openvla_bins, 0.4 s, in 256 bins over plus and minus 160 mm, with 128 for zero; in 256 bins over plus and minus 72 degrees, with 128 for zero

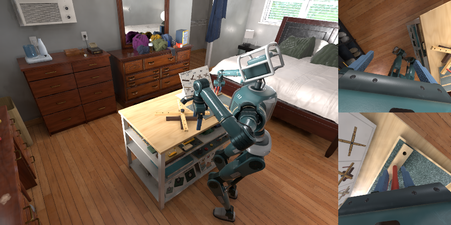R 521 -227 2030, -3 83 55, 99 9 -8, 34. L 148 46 1010, -2 83 55, -3 -55 83, 110. Base. Camera 978, 3 -83 -55

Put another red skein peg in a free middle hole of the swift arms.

128 128 128 128 128 128 1 128 128 128 128 128 128 255 128 128 128
